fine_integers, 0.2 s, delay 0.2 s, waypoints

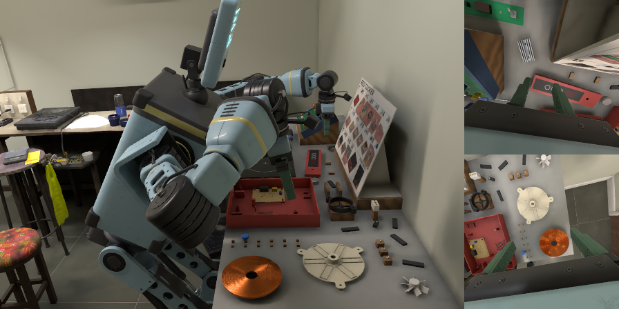R 376 -321 262, 22 0 -98, 0 -100 0, 110. L 581 409 111, -1 0 -100, -6 -100 0, 44. Base. Camera 326 -1107 673, -9 91 -39, 100 6 -7
37629,-32127,26180,31194,9,3497,11000,58065,40893,11143,31386,-975,-109,4378,0,0,0

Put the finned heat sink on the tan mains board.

37609,-32120,26168,31223,153,3521,11000,60888,44490,8082,31262,3132,-38,4378,-15,-14,1
